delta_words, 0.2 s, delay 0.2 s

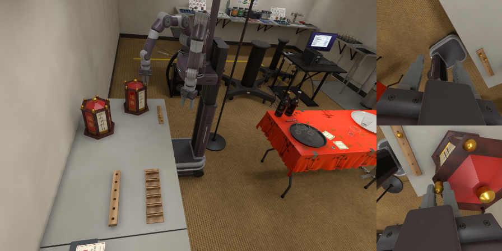R -232 843 1502, 0 100 0, -100 0 -9, 17. L 89 764 1130, 0 100 0, -82 0 57, 56. Base. Camera 1105, 8 63 77, 99 -13 0

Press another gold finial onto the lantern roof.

R down 24 away 1 tipaway 0 close 17 L right 0 B500500500
